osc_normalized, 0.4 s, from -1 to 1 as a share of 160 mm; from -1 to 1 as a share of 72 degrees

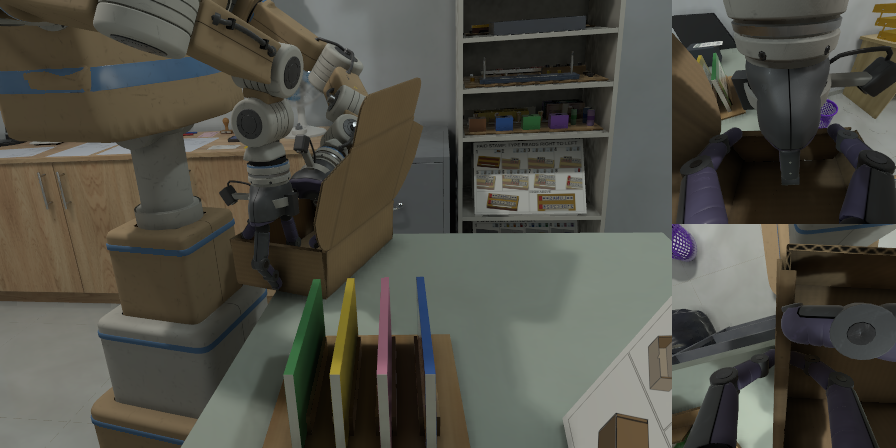R 319 -167 823, 0 -1 -100, 13 99 -1, 7, tips 0 -13 145, 0 11 144. L 325 -157 886, -13 -90 -42, -99 14 0, 100, tips 0 59 146, 0 -58 146. Base. Camera 683 -842 1169, -35 88 -33, 94 34 -7

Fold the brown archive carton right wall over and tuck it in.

[0.003, -0.002, -0.002, 0.000, 0.000, 0.000, 0.89, 0.000, 0.000, 0.000, 0.000, 0.000, 0.000, 0.012, -0.001, 0.101, 0.000, 0.000, 0.000, -0.57, 0.000, 0.000, 0.000, 0.000, -0.006, -0.001, 0.000, 0.000, 0.000]
